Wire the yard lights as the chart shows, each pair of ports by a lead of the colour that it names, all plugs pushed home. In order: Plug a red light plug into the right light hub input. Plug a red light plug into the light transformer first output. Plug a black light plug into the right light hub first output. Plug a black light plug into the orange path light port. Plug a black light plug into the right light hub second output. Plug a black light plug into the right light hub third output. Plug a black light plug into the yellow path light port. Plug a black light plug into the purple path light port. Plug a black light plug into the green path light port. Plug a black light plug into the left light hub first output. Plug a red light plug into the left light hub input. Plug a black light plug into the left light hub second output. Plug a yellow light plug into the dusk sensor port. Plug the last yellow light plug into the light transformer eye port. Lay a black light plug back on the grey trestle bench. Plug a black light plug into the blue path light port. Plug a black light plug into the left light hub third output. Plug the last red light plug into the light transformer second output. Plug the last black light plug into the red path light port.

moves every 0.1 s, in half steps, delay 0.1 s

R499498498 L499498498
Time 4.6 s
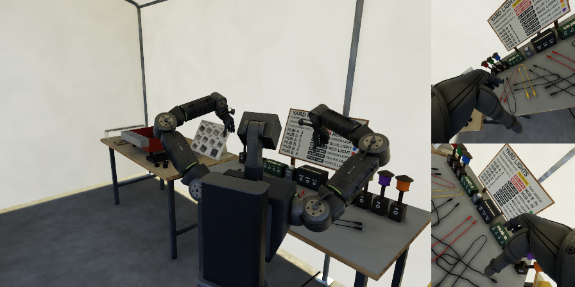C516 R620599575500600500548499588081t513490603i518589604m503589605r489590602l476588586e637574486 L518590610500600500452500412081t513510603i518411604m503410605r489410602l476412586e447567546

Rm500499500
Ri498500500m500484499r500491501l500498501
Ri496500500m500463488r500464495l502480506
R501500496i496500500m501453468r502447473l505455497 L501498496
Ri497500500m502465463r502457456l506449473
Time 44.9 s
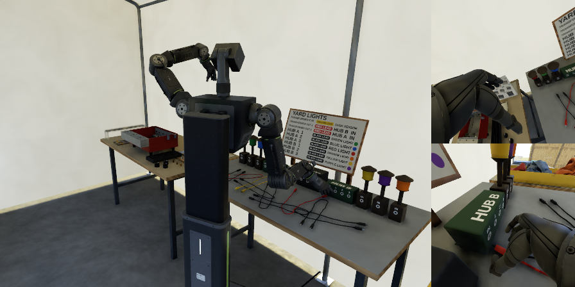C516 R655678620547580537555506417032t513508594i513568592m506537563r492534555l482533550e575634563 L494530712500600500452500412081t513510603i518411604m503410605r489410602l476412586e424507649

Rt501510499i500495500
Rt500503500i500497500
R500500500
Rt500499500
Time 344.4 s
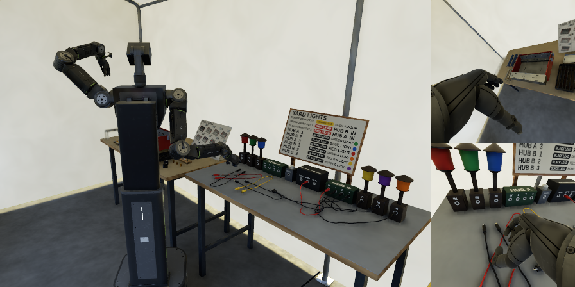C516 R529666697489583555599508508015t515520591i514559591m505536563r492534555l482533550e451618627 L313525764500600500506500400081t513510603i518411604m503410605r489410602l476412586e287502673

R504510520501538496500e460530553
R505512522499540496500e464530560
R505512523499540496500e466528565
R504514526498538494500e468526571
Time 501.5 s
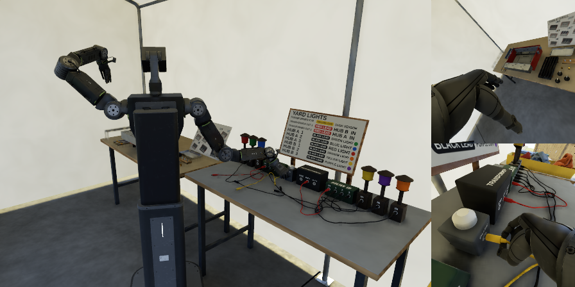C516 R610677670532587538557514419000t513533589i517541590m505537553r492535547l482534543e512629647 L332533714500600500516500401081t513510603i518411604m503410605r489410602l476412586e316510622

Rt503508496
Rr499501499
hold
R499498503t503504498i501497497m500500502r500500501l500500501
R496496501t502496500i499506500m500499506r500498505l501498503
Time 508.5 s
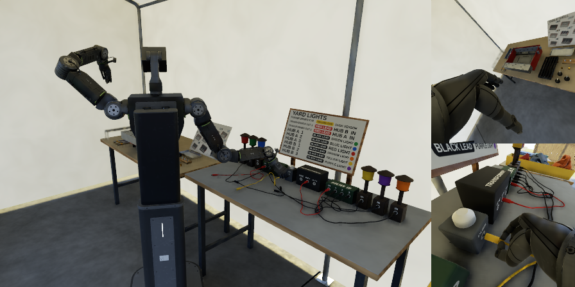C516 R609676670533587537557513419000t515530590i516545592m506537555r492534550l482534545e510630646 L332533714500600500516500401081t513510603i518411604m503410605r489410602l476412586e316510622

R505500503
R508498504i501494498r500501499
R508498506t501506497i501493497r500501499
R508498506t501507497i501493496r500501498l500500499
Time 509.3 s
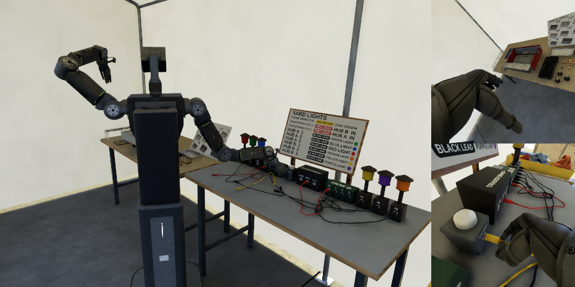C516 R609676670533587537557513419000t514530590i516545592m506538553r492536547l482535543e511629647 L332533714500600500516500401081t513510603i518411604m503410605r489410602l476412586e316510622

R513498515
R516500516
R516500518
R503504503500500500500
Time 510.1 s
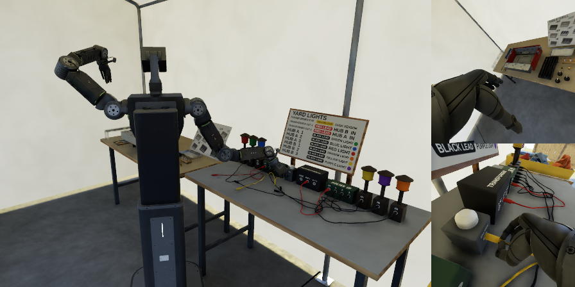C516 R610676671533587537556513419000t514531590i516546592m506538553r492536547l482535543e511629647 L332533714500600500516500401081t513510603i518411604m503410605r489410602l476412586e316510622

hold
R503498503
R504498505500498500500
R506498506
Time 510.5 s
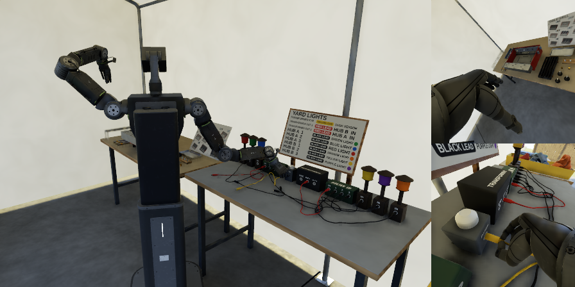C516 R610676671533587537557513419000t514531590i516546592m506538553r492536547l482535543e511629647 L332533714500600500516500401081t513510603i518411604m503410605r489410602l476412586e316510622

R508498506
R509498508
R509500510
R512500511
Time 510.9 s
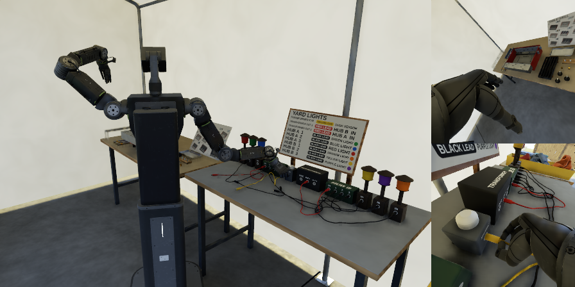C516 R610676671532587537557513419000t514531590i516546592m506538553r492536547l482535543e512629647 L332533714500600500516500401081t513510603i518411604m503410605r489410602l476412586e316510622

R512498513
R516496516
R516498518
R519498519
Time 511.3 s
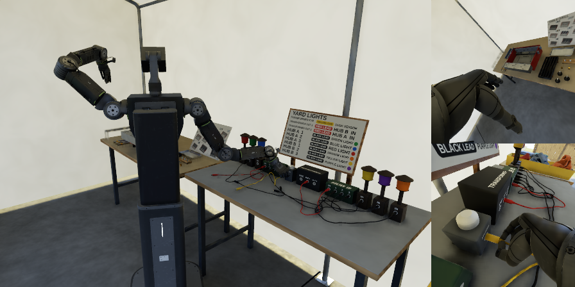C516 R610676671532587537557513419000t514531590i516546592m506538553r492536547l482535543e512628648 L332533714500600500516500401081t513510603i518411604m503410605r489410602l476412586e316510622

R503502503
hold
hold
hold
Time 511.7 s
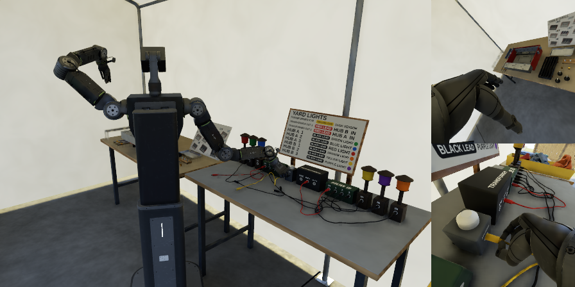C516 R610676671532587537557513419000t514532590i516546592m506538553r492536547l482535543e512628648 L332532714500600500516500401081t513510603i518411604m503410605r489410602l476412586e316510622

R504498505500500500500
hold
R501496502
R495496497
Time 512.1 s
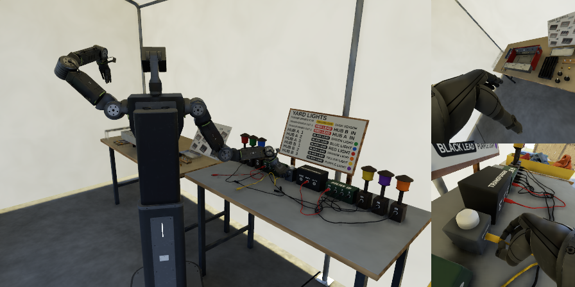C516 R610676671532587537557513419000t514532590i516546592m506538553r492536547l482535543e512629648 L332533714500600500516500401081t513510603i518411604m503410605r489410602l476412586e316510622

R492496494
R492498494
R492498494
hold
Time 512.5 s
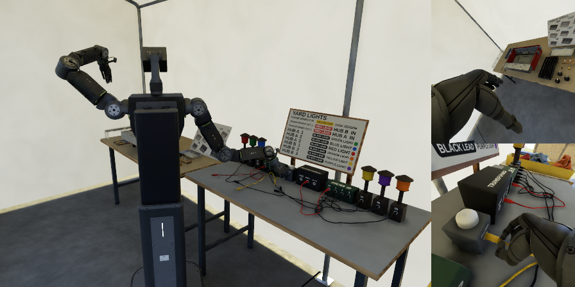C516 R609676671532587537557513419000t515531590i516546593m506538553r492536547l482535543e510629647 L333533715500600500516500401081t513510603i518411604m503410605r489410602l476412586e316510622

hold
R497498497
hold
Rt500506496i501492495
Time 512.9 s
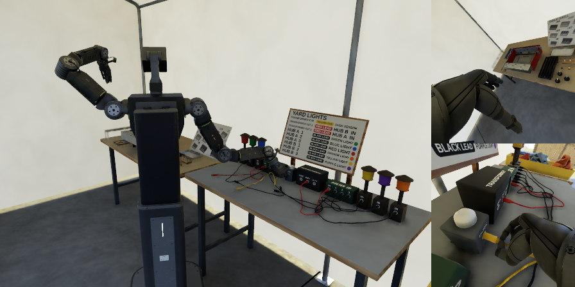C516 R609676670532587537557513419000t515531590i516545592m506538553r492536547l482535543e510630647 L332533714500600500516500401081t513510603i518411604m503410605r489410602l476412586e316510622

Rt499504498i500495497
hold
Rt500504498i501495497m500500501
Rr500500501l500500501
Rt500502499i501497499
Rt499500500i500500501m500500499r500500499l500500499
Rt500499500i500501500m500500499r500500499l500500499
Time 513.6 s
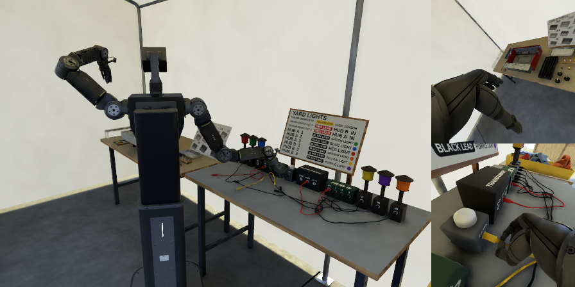C516 R609676670532587537557513419000t514531590i516545593m506538553r492536547l481535543e510630647 L332533714500600500516500401081t513510603i518411604m503410605r489410602l476412586e316510622

Rt500498500i499502500
Rt500497500i499503499
Rt500493500i499509499m500499504r500499503l500500502
Rt500489500i499512499m500498506l500499502
Rt500492500m500499507r500499506l501498505
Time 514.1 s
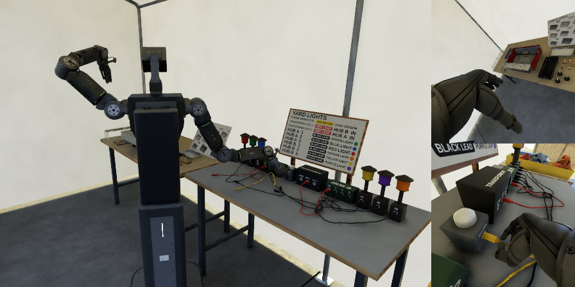C516 R609676670532587537557513419003t514528590i515549592m506537553r492535548l481535543e510630647 L332533714500600500516500401081t513510603i518411604m503410605r489410602l476412586e316510622

Rm500500505l501499503
Rm500501504
R499492496r500500502l500500501
R496480495r500500502l500500501
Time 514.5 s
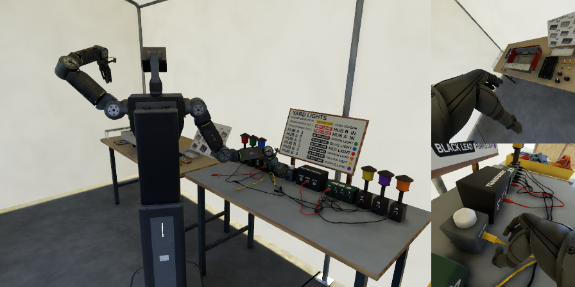C516 R609676670532587537557513419015t514520590i514559592m506536561r492534553l482533547e510630647 L332533714500600500516500401081t513510603i518411604m503410605r489410602l476412586e316510622

R491466492l500500501
R486456488l500500501
R486460488l500500502
R491474490
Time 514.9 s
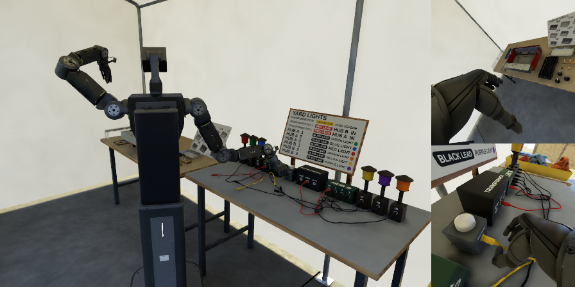C516 R607670669532587537557513419015t514520590i514559592m506537562r492534555l482533548e508631646 L332533714500600500516500401081t513510603i518411604m503410605r489410602l476412586e316510622

R494490495
hold
hold
hold
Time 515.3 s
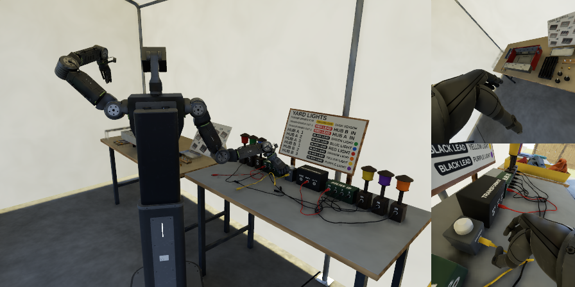C516 R606668669532587537557513419015t514520590i514559592m506537562r492534555l482533550e507631645 L332533714500600500516500401081t513510603i518411604m503410605r489410602l476412586e316510622

R494498495500494500500
R487498493499490498500
R477496493499484498500
R468494491499480496500
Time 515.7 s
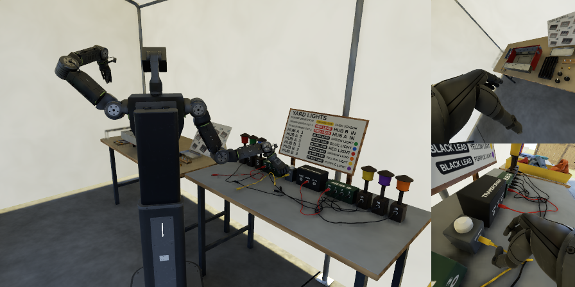C516 R605668668531587538560513421015t514520590i514559592m506537562r492534555l482533550e505632643 L332533714500600500516500401081t513510603i518411604m503410605r489410602l476412586e316510622

R457494490497472497500
R452496488497466497500
R452496488497464497500
R453498485498462494500
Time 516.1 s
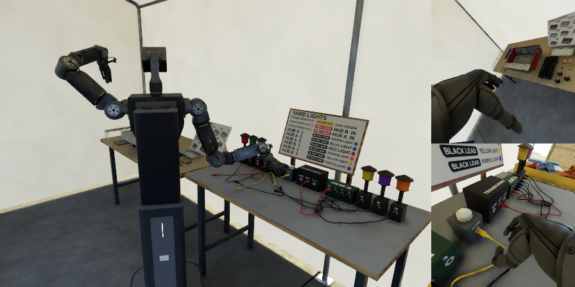C516 R598667667527587540571510430015t514520590i514559592m506537562r492534555l482533550e500635638 L332533714500600500516500401081t513510603i518411604m503410605r489410602l476412586e316510622

R456498487499462496500
R456498487499462496500e468502426
R460498487499462496500
R463500489501462496500
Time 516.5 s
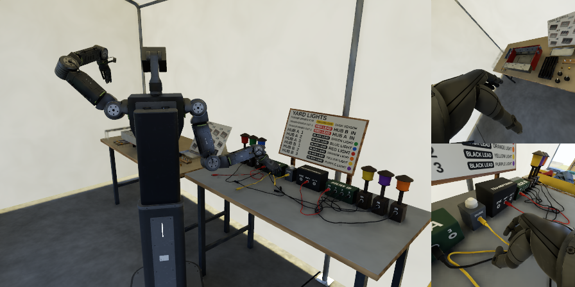C516 R589667665519587545586507450015t514520590i514559592m506537562r492534555l482533550e492636623 L332533714500600500516500401081t513510603i518411604m503410605r489410602l476412586e316510622

R465502490501462497500
R465500490501462497500
R468502491501462497500
R468502493501462497500
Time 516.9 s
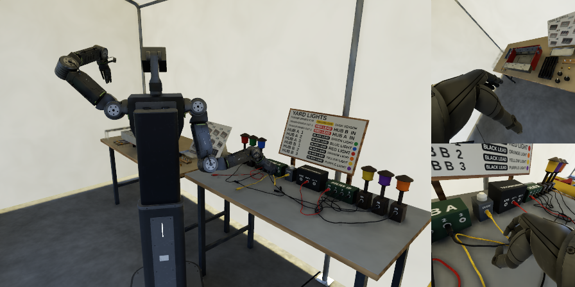C516 R583667664510587548596505471015t514520590i514559592m506537562r492534555l482533550e489634612 L332533714500600500516500401081t513510603i518411604m503410605r489410602l476412586e316510622

R470502493502462499500
R471500494499462498500
R472500496501462497500
R472500496501462497500
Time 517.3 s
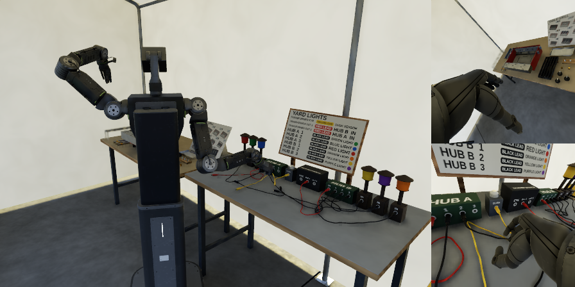C516 R577667663502587549599503491015t514520590i514559592m506537562r492534555l482533550e489631604 L332533714500600500516500401081t513510603i518411604m503410605r489410602l476412586e316510622

R472502496502462499500
R473500496502462499500
R475502493502460499500
R475500493502462499500
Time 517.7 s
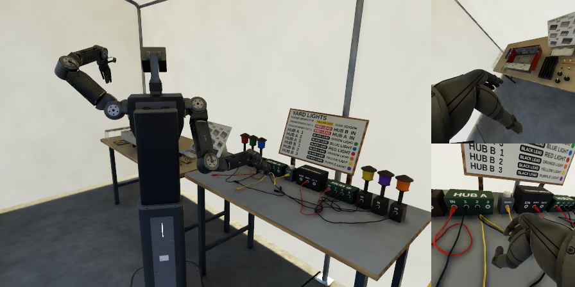C516 R571667662490587549599502516015t514520590i514559592m506537562r492534555l482533550e492624593 L332533714500600500516500401081t513510603i518411604m503410605r489410602l476412586e316510622

R475502493502462499500
R477500495502462499500
R480502496501462497500
R480502496502462499500
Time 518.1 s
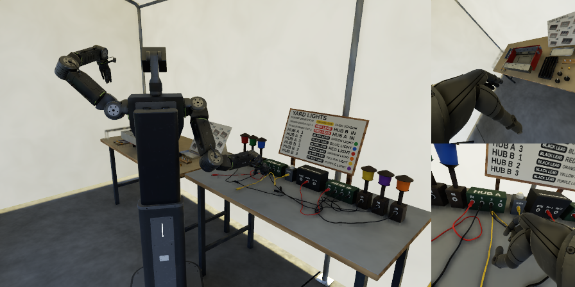C516 R567667661482587546593501536015t514520590i514559592m506537562r492534555l482533550e496619587 L332533714500600500516500401081t513510603i518411604m503410605r489410602l476412586e316510622

R482502497502462499500
R480502498500462500500
R482500497502460499500
R482500495502462499500
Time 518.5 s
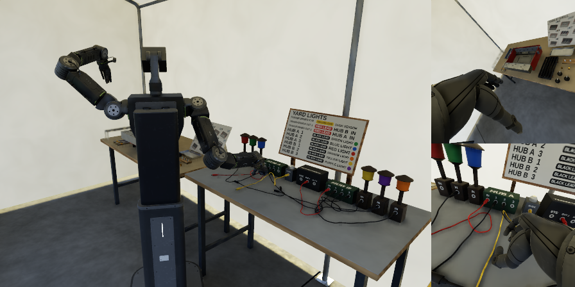C516 R563668661472587541583500556015t514520590i514559592m506537562r492534555l482533550e501614584 L332533714500600500516500401081t513510603i518411604m503410605r489410602l476412586e316510622

R482500495502462499500
R481500493500462500500
R481500493500462500500
R482502491500462500500
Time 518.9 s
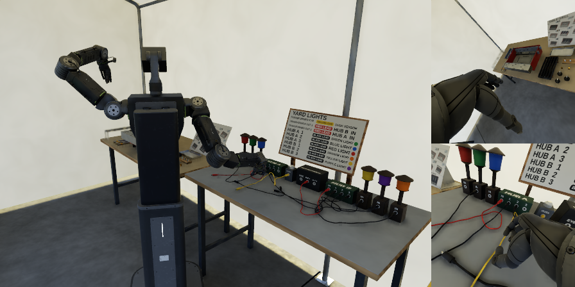C516 R560668660464587534567499574015t514520590i514559592m506537562r492534555l482533550e504612584 L332533714500600500516500401081t513510603i518411604m503410605r489410602l476412586e316510622

R482502491500462500500
R484502490500462500500
R484502490500462500500
R484504490500462500500
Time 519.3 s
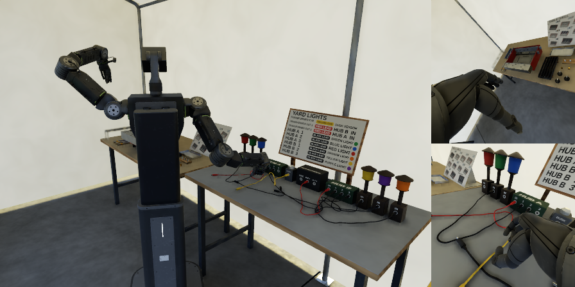C516 R556668658457587525549499587015t514520590i514559592m506537562r492534555l482533550e508611585 L332533714500600500516500401081t513510603i518411604m503410605r489410602l476412586e316510622

R484504490500462500500
R484506488498462501500
R484506488498462501500
R481508487498462501500
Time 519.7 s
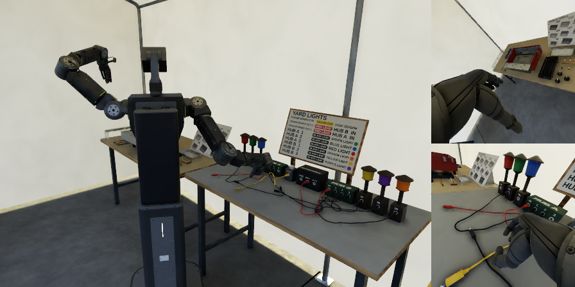C516 R553669655452587513525499597015t514520590i514559592m506537562r492534555l482533550e514610588 L332533714500600500516500401081t513510603i518411604m503410605r489410602l476412586e316510622

R482508489500462500500
R482508489500462500500e531484513
R482510491500462500500e540476513
R482510489500462500500e543468511
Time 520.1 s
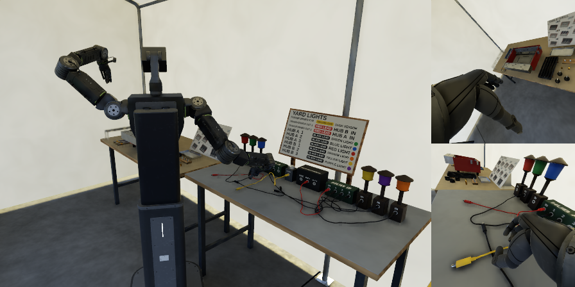C516 R550671653451587503505499600015t514520590i514559592m506537562r492534555l482533550e517609589 L332533714500600500516500401081t513510603i518411604m503410605r489410602l476412586e316510622

R481512487500462500500e544470513
R483514486500462500500e542470514
R483514486498462501500e541472516
R481514485498462501500e540474519
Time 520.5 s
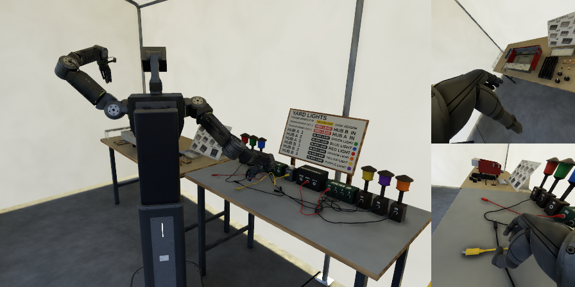C516 R547673651451587492481499598015t514520590i514559592m506537562r492534555l482533550e524604592 L332533714500600500516500401081t513510603i518411604m503410605r489410602l476412586e316510622

R481512485500462500500e536474522
R483512486500464500500e535474525
R486512490500466500500e533476525
R487510493500472500500e526484523
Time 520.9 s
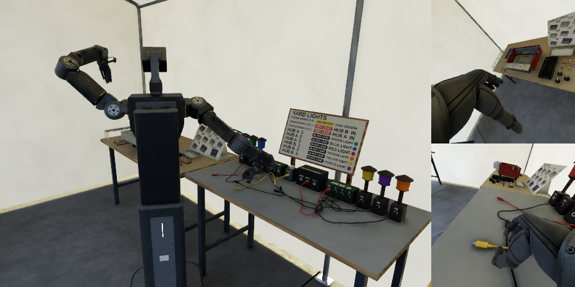C516 R544676648454587481459499591015t514520590i514559592m506537562r492534555l482533550e531599595 L332533714500600500516500401081t513510603i518411604m503410605r489410602l476412586e316510622

R490506495500478500500
R494504494500484500500
R496502495500490500500
hold
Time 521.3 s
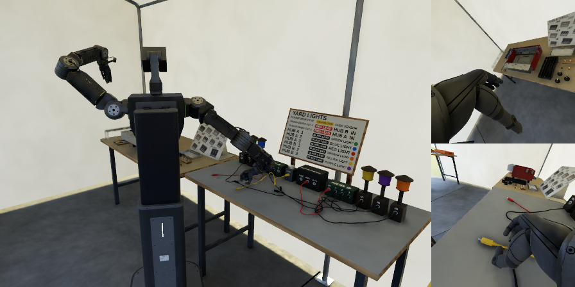C516 R543677647458587474446499584015t514520590i514559592m506537562r492534555l482533550e534597598 L332533714500600500516500401081t513510603i518411604m503410605r489410602l476412586e316510622

hold
hold
hold
R491502499500498500500
R485504498
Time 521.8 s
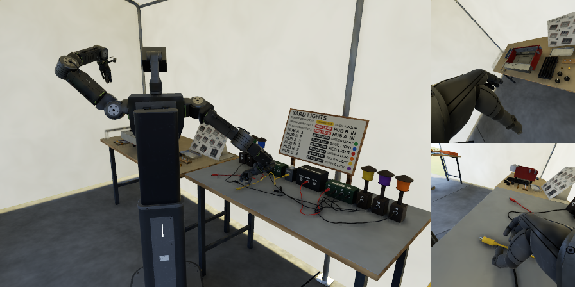C516 R542677647458587473445499583015t514520590i514559592m506537562r492534555l482533550e534597599 L332533714500600500516500401081t513510603i518411604m503410605r489410602l476412586e316510622

R477508495500494500500
R472512492500492500500
R468520491500492500500
R468526493500492500500
